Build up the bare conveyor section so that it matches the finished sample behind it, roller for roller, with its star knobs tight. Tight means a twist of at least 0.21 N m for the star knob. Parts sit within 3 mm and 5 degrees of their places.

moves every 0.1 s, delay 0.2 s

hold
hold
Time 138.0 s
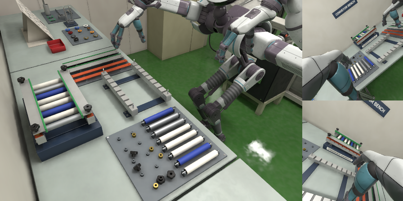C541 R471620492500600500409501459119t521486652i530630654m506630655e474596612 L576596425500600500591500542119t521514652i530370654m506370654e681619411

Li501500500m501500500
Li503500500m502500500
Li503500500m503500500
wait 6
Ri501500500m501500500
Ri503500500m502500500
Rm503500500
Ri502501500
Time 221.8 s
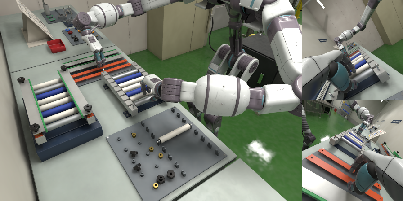C541 R418670526502600497554496416032t522532653i533584654m509585654e471620632 L497660437479593530552536423026t521465653i534419655m509419655e628613383

L527495457486500490500
L528500455485500490500e513477495
L528500455485500490500e512478496
L527500456485500489500e510481497
L526502457485500490500
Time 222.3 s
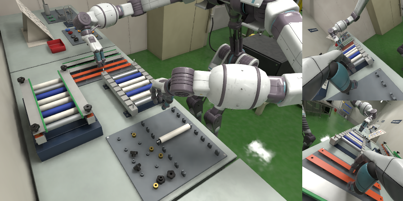C541 R418670526502600497554496416032t522532653i533584654m509585654e471620632 L512656416494600508556510418026t521465653i534419655m509419655e635600379

L522511463487500491500
L518521471490500493500
L510527484494501495500
L504527493
L501521499499500499500
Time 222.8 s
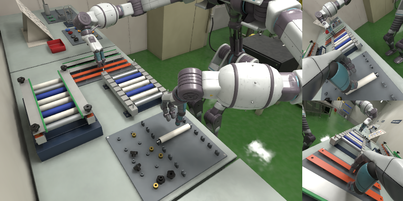C541 R418670526502600497554496416032t522532653i533584654m509585654e471620632 L524661397508599487555484418026t521465653i534419655m509419655e640594379

L500514500
L500507500
hold
hold
hold
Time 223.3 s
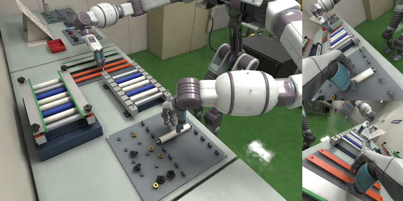C541 R418670526502600497554496416032t522532653i533584654m509585654e471620632 L525669396510598486555483418026t521465653i534419655m509419655e639597379

hold
L501507499
L502514498e500501500
L502516497
L501511497
hold
L500502501
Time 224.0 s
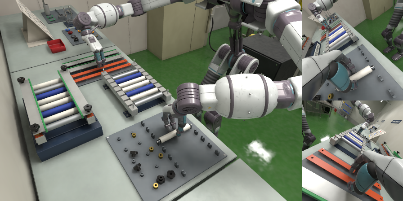C541 R418670526502600497554496416032t522532653i533584654m509585654e471620632 L525674395510598486555482418026t521465653i534419655m509419655e639598379

Lm500500499
L500500500t500497500i500505499m500505499
Lt500495500i500507499
Lm500505500
Lt500497499i500502499m500502499
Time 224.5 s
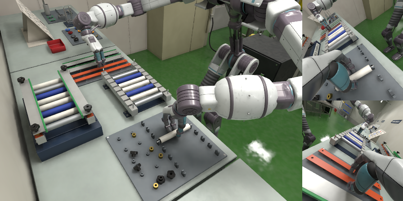C541 R418670526502600497554496416032t522532653i533584654m509585654e471620632 L525675395510598486555482418022t522464653i534421655m509421654e640598379

Lt501487496i499506498m500506497
Lt502478493i498510497m499510496
Lt502476492i498512496m499512495
Lt502476492i498513496
Lm499513495
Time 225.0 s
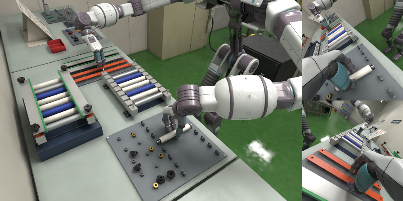C541 R418670526502600497554496416032t522532653i533584654m509585654e471620632 L525675395510598486555483418018t522461653i534422655m509422654e640598379

hold
hold
L500493500
L500485500
L500475499
L500468501
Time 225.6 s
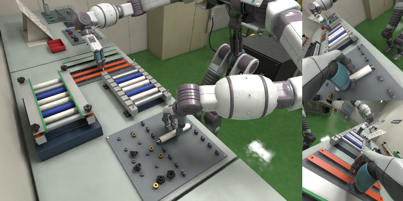C541 R418670526502600497554496416032t522532653i533584654m509585654e471620632 L525673395510598486555483418018t521461653i534423654m508423654e640598379

L497459505
L492457512e493485497
L483467525
L476482538
L472495546
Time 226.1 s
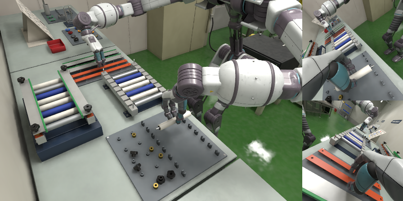C541 R418670526502600497554497416032t522532653i533584654m509585654e471620632 L523655398509598485555483418018t521461653i534423654m508423654e640593378

L470498547
L470500547e462505503
L471499547e461504504
L471499547e460505506
L471500548e459507507
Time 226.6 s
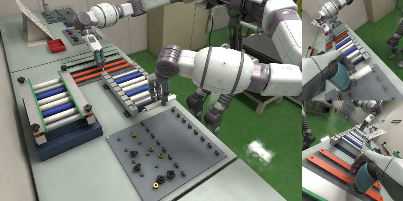C541 R418670526502600497554497416032t522532653i533584654m509585654e471620632 L508652421510598486555482418018t521461653i534423654m508423654e622595378

L471499547e458505509
L471500547e457506511
L471500546e457505513
L471500547e456504515
L471499547
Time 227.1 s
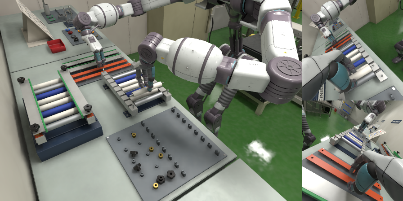C541 R418670526502600497554497416032t522532653i533584654m509585654e471620632 L492652445511598486555482418018t521461653i534423654m508423654e600598382

L471499547
L471500547
L471500547e457501523
L471500547e458499525
L471499546e459500527
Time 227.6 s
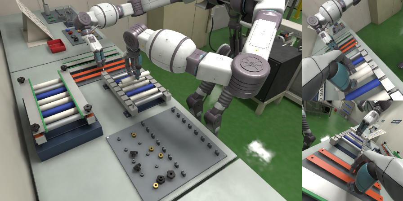C541 R418670526502600498554497416032t522532653i533584654m509585654e471620632 L476652469511598486555482418018t521461653i534423654m508423654e577600391

L471499546e460501529
L472500546e461501531
L474503542e466502530
L478507536e473504527
L485515524e483508519
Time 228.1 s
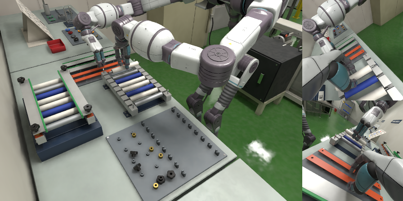C541 R418670526502600497554497416032t522532653i533584654m509585654e471620632 L461652493511598486555482418018t521461653i534423654m508423654e555600406

L492519514
L497519505
L499512501
L500506499
hold
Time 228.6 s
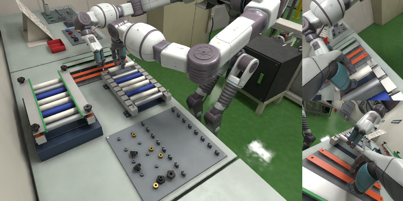C541 R418670526502600497554497416032t522532653i533584654m509585654e471620632 L455660502511598486555483418018t521461653i534423654m508423654e546604415

L500500500
hold
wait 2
L500504500
L499507500
L499510500
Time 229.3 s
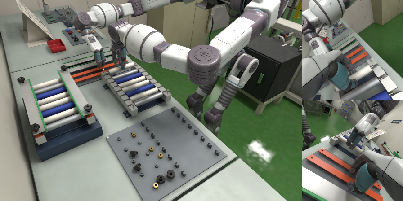C541 R418670526502600497554496416032t522532653i533584654m509585654e471620632 L455661502510599486555483418018t521461653i534423654m508423654e546605415

L499509500
L500509501
L500507501t502482494i499510497m500509496
L501504500t501494498i500503499m500503499
Lt500501500i500499500m500499500
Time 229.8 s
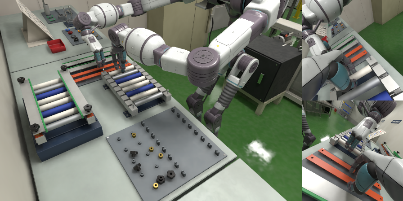C541 R418670526502600497554496416032t522532653i533584654m509585654e471620632 L455666502510599486555483418018t521461653i534423654m508423654e547607416

hold
Li500499500m500499500
Lt500500499i500499500m500499500
Lt500501500i500498500m500498500
hold
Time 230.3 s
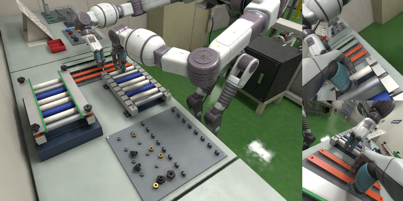C541 R418670526502600497554496416032t522532653i533584654m509585654e471620632 L455667502510599486555483418022t521463653i534421655m508421654e547608416

hold
hold
R500507499
R501514499501500500500 Lm500501500
R501516499
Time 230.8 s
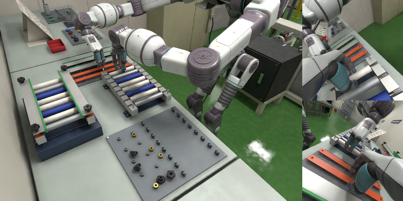C541 R418670526502600497554496416032t522532653i533584654m509585654e471620632 L455667502510599486555483418024t521464653i534420655m508420654e547608416

R500513499
R500510499
R501508499
R500504500 L500500500
hold
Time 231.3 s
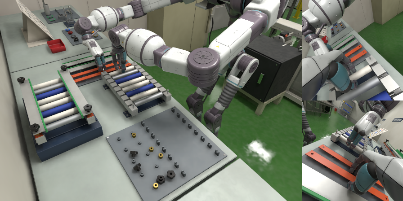C541 R419677526503600498554497416032t522532653i533584654m509585654e472623631 L455667502510599486555483418024t521464653i534420655m508420654e547608416

Rm500501501
Rm500500501
Rt500504501i500497501m500496501
Rm500496500
Rt500504500i500496500m500495500
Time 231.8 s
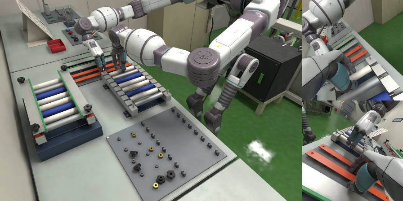C541 R419678526502600498554497416031t522532653i533584654m509583654e472623631 L455667502510599486555483418024t521464653i534420655m508420654e547608416

Rt500506500i500494500m500494500
Rt500501500i500494500m500499500
Rt500501500i500499500m500499500
Rt501512496i499496498m500494497
Rt502523493i499491497m499489496
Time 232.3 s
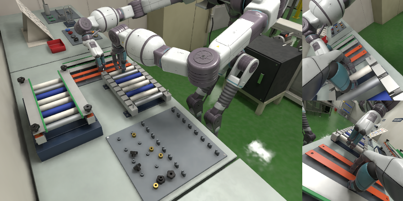C541 R419678526502600498554497416023t522535654i534578655m509579655e472623630 L455667502510599486555483418024t521464653i534420655m508420654e547608416

Rt503530489i498487495m499486494
Rt502528490 Lt500499500
Ri498486495m499486494
Lt500500499
Lt500500499
hold
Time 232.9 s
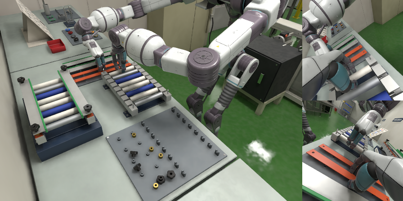C541 R419678526502600498554497416020t522538653i533578654m509578654e472623631 L455667502510599486555483418024t521464653i534420655m508420654e547608416

Lt500500501
R500497500 L500493500i500501500
R500491500 L499478501t501496499i499504499m500503499
R500481500 L500465497t500499500i500501500m501500500e498480494
R501472500 L505461486500499501500e506477486
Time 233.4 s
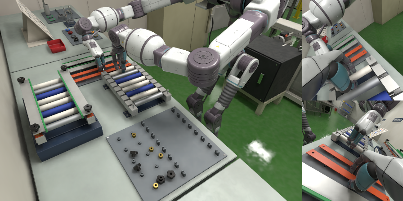C541 R419678526502600498554497416020t522538653i533578654m508578654e472623631 L455666502510599486555483418024t521464653i534420655m508420654e547608416

R501462499 L510469470500498501500e518483477
R501453498 L515483457501497501500e529493471
R505452495501503499500 L518496448502497501500e537501468
R511460487500510499500 L518501445502497501500e540503469
R517472480500515500500 L518501446502496501500e541501471
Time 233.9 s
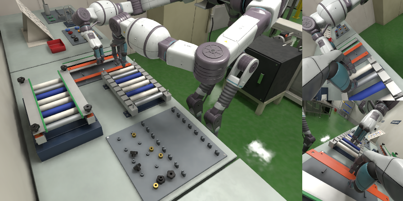C541 R419662526502600498554497416020t522538653i533578654m508578654e470617632 L458650492509599487557484419022t521463653i534421654m509421654e553599407

R521487477500518500500 L518500447502496500500
R523496476499519500500 L518500447501496500500
R523501475499519500500 L518501447501496501500
R521501474499519500500e503500506 L518500446501496501500e540498480
R520500472499520500500 L518500446502497501500e541496481
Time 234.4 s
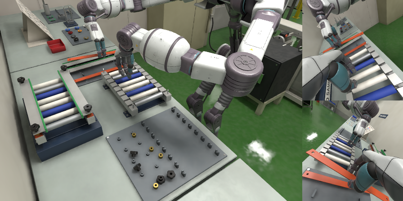C541 R427649517502600499531498405020t522538653i533578654m508578654e470614636 L468651464507599491563488423022t521463653i534421654m509421654e575601393

R519500472499520500500 L517500446502496501500
R519500472499519500500 L518501447501496501500
R518500471499519501500 L518500447501496501500
R517500470499520501500 L518500447501496501500e534496490
R516500470500520501500 L518500446501496501500e533495491
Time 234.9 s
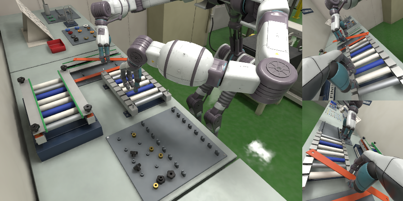C541 R438650503501600498496498400020t522538653i533578654m508578654e471615635 L478651437505600494568492427022t521463653i534421654m509421654e596600384

R515500470500519500500 L518501446501497501500e531496493
R514500469500519500500 L518501446502497501500e529497494
R514501468500519501500 L517500446502496501500e527496495
R513501468500520501500 L518501446501496501500
R512500468500520501500 L518500447501496501500
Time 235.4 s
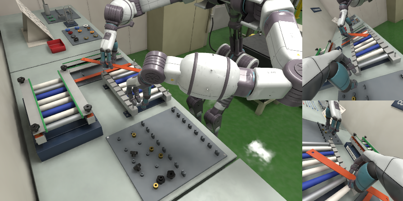C541 R446649488500600498462498408020t522538653i533578654m508578654e468620624 L488650410503600496573496431022t521463653i534421654m509421654e613599380

R511500467500519501500 L518502448501496501500
R510501466501519501500 L517508449501496501500e517499498
R509500467501519500500 L514517457501497501500e512501499
R508501470501517500500 L509530472
R507504475501514501500 L504536487500499500500
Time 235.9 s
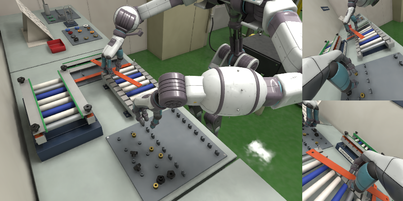C541 R452650471499600498432498426020t522538653i533578654m508578654e466628603 L498652382500600499578499437022t521463653i534421654m509421654e625598379

R505511481501511501500 L501535497
R503514488501507501500 L500526500
R501514495e503504494 L500517501
R500510499e501501501 L500511501
hold
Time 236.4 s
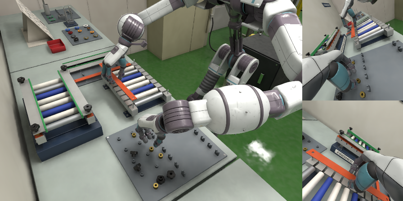C541 R455653459498600499417498444020t522538653i533578654m508578654e467633585 L501667375500600500579500438022t521463653i534421654m509421654e626604380

hold
R500500500
hold
hold
hold
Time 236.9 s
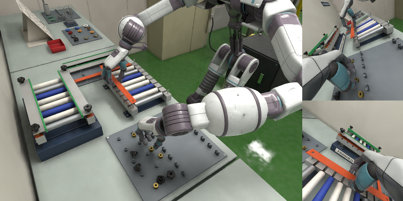C541 R455656459498600500417498444020t522538653i533578654m508578654e468634585 L501670375500600500579500438022t521463653i534421654m509421654e626605380

R501502499499501500500
R501504499499501501500
R501505499
R501504500
R500503500
R500503500
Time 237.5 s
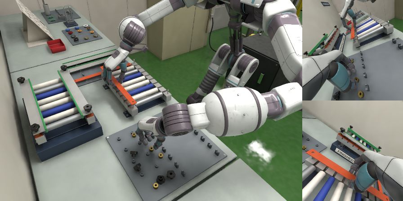C541 R456657458497600499417497445020t522538653i533578654m508578654e468635585 L501670375500600500579500438022t521463653i534421654m509421654e626605380

R500503500
R500503500
R500502500
hold
hold
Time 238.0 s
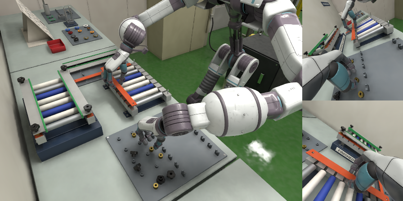C541 R456659458497600499417497445020t522538653i533578654m508578654e469636585 L501670375500600500579500438022t521463653i534421654m509421654e626605380

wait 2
R500503500
R500506500
R500508500
R500508500
R500508500
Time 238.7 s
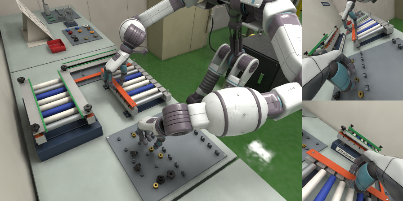C541 R456661458497600499417497445020t522538653i533578654m508578654e469636586 L501670375500600500579500438022t521463653i534421654m509421654e626605380

R500507501t501521494i499489497m500489496
R500504501t500507498i500496499m500496499
Rt500499500i500501500m499500500
Rm499501500
Ri499501500
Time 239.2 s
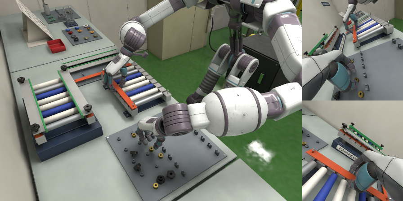C541 R456664459497600499417497445021t522537653i534579654m509578655e470638586 L501670375500600500579500438022t521463653i534421654m509421654e626605380

Rt500500499i500501500m500501500
Rt500498500i500503500m500503500
Rt500496500m500504499
Rt500497500m500502499
Rm501501500
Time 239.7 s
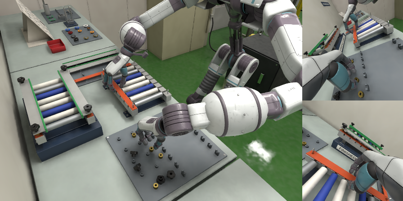C541 R456664459497600499417497445025t522535653i534581655m508581655e470638587 L501670375500600500579500438022t521463653i534421654m509421654e626605380

hold
hold
R500485500t500499500i500501500m500501500
R499471501500499500500e492486497
R496470508500493500500i500501500e490482510
R492483517501486500500e492484527
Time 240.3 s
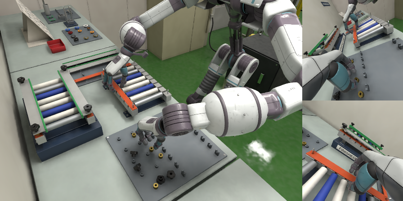C541 R456663459497600499417497445031t521532653i534583655m509584655e470637586 L501670375500600500579500438022t521463653i534421654m509421654e626605380

R488494524500482499500e496487538
R486497525500481499500
R487500525500481499500 L500500500
R488501524499481499500
R488501524499481499500
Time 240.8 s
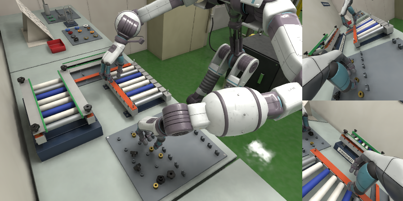C541 R451654467497600499431497427032t521532653i534584655m509585655e466629599 L501670375500600500579500438022t521463653i534421654m509421654e626604380

R488500524500481499500
R487500525500480499500
R487500525500480499500
R487500524499481499500
R487500524499481499500
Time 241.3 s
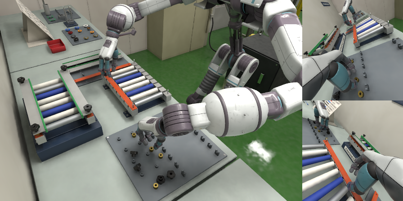C541 R445654479498600498460498408032t521532653i534584655m509585655e467623616 L501670375500600500579500438022t521463653i534421654m509421654e626605380

R487501524500481499500
R487501524500481499500e501488515
R487501524500481499500
R487500524500481499500
R487501524501481499500
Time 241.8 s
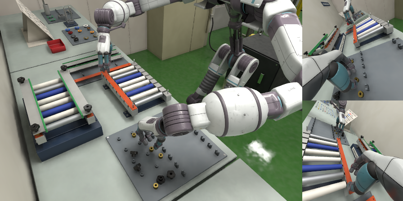C541 R438654491500600497493497400032t521532653i534584655m509585655e468618627 L501670375500600500579500438022t521463653i534421654m509421654e626605380

R488501524501481499500
R488501524501480499500
R487501524500480499500
R487503524500481499500
R488508523501482499500
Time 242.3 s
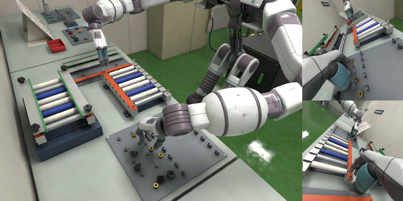C541 R432654504501600497527497404032t521532653i534584655m509585655e468615629 L501670375500600500579500438022t521463653i534421654m509421654e626605380

R491520517501486499500
R494532511501490500500
R498535505e502509496
R499529502e501506498
R500520501501500500500
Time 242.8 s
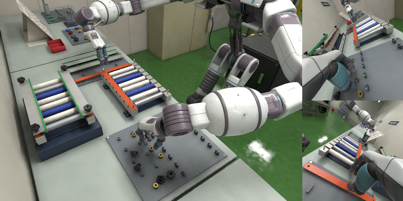C541 R427661514503600497553496415032t521532653i534584655m509585655e468617628 L501670375500600500579500438022t521463653i534421654m509421654e626605380

R501515501
R499506500
hold
R500500499
hold
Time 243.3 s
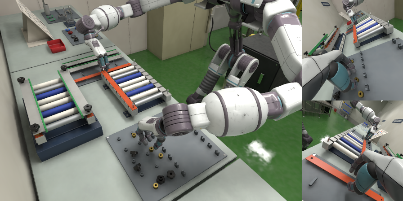C541 R426671514503600498554497416032t521532653i534584655m509585655e469620627 L501670375500600500579500438022t521463653i534421654m509421654e626605380

hold
hold
R500506500
R500512501
R501514501
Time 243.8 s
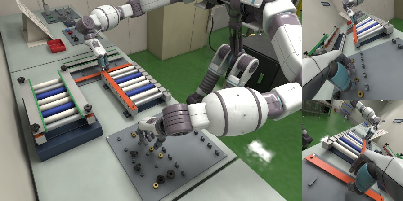C541 R426671514503600498554497416032t521532653i534584655m509585655e469620627 L501670375500600500579500438022t521463653i534421654m509421654e626605380

R500512500
R501511499
R501512499t500501501i500498500m500498500
Rt500504500i500495500m500496500
Ri500495500m500501500
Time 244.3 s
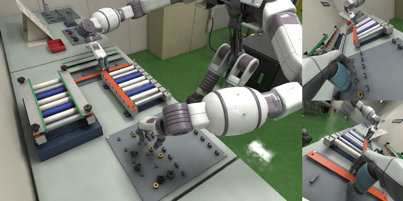C541 R426676515503600497554496416031t521532653i534584655m509582654e470622627 L501670375500600500579500438022t521463653i534421654m509421654e626605380

R502501498t500505500i500495500m500502500
Rt500499500i500495500
Rt500499500i500499500m500501500
Rt501510498i499496499m500496499
Rt502522494i499492497m500491497
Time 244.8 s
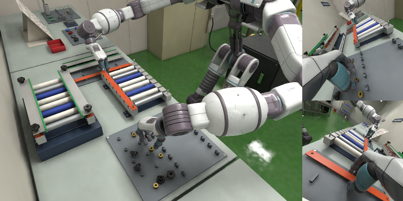C541 R426678515503600497553496416024t521534653i534578655m509579654e470623627 L501670375500600500579500438022t521463653i534421654m509421654e626605380

Rt503529491i498488496m500489496
Rt503527491i498488496
Rt503528491i498486496m499488496
hold
Rm499488495
R500499499
